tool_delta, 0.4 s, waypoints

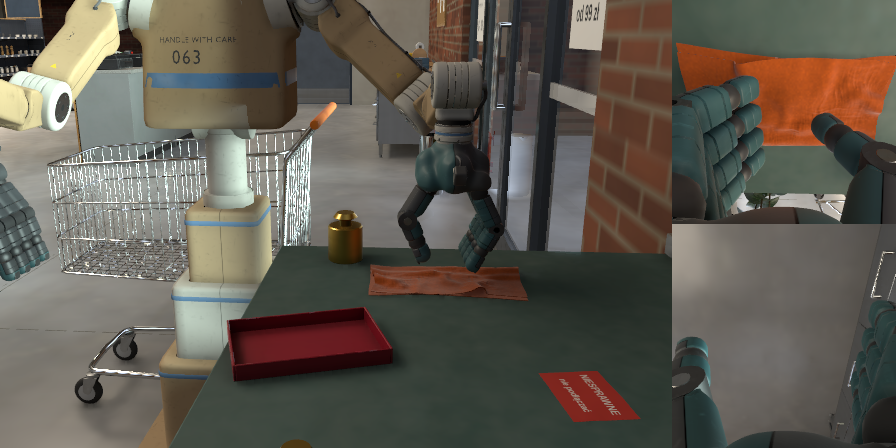R -578 323 963, 0 100 0, 100 0 -9, 156, tips 0 -96 181, 43 93 184, 14 93 184, -14 93 184, -43 93 184. L 184 341 1025, 0 100 0, -100 0 5, 51, tips 0 43 181, 43 -34 184, 14 -34 184, -14 -34 184, -43 -34 184. Camera 401, 0 28 96, 100 1 0

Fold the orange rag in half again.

R500500500 L499500506500500501491t500493499i500502500m500502500r500502500l500502500
